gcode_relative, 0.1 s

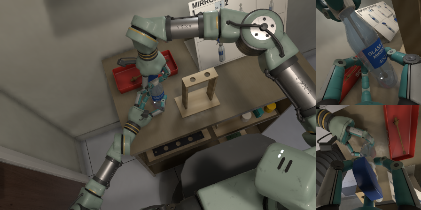R 503 121 198, 0 0 -100, 69 -73 -1, 28, tips 0 -24 146, 19 12 146, -17 11 145. L 515 135 86, 68 -74 0, -74 -68 0, 40, tips 0 49 146, 7 -16 139, -8 -16 140. Base. Camera 83 176 883, 42 -5 -90, -32 -94 -10

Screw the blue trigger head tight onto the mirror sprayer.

T1 G91 G1 X-0.6 Y0.0 Z0.0 A0.0 B0.0 C-9.3 S12.2
T2 G91 G1 X0.0 Y0.0 Z0.0 A0.0 B0.0 C0.0 S24.3
